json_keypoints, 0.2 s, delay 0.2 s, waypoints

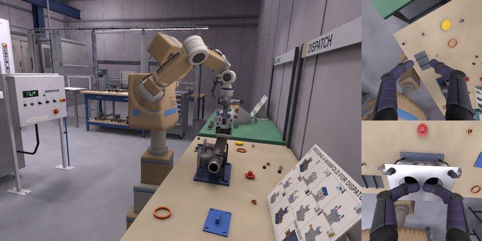R 395 -212 272, 0 1 -100, -13 -99 -1, 4, tips 0 -11 130, 0 9 131. L 375 319 354, 0 0 -100, 86 -51 0, 34, tips 0 26 146, 0 -25 147. Base. Camera 312 -1305 523, -12 97 -22, 99 14 4
{"right": {"points": [395.5, -212.5, 392.4, 396.5, -199.5, 272.5, 393.5, -223.5, 272.3], "thumb": [0.0, -11.5, 130.1], "index": [0.0, 9.2, 130.8]}, "left": {"points": [374.6, 318.7, 474.0, 397.9, 305.5, 354.0, 351.6, 332.8, 354.1], "thumb": [0.0, 25.9, 146.2], "index": [0.0, -24.6, 146.7]}, "base": [0.0, 0.0, 0.000]}

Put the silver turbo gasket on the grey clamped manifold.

{"right": {"points": [394.9, -211.0, 382.4, 396.4, -201.6, 262.4, 393.6, -221.4, 262.5], "thumb": [0.0, -4.4, 125.2], "index": [0.0, -2.5, 123.4]}, "left": {"points": [374.4, 318.7, 474.2, 397.8, 305.4, 354.2, 351.3, 332.8, 354.2], "thumb": [0.0, 25.8, 146.2], "index": [0.0, -25.1, 146.8]}, "base": [0.1, -0.1, 0.000]}
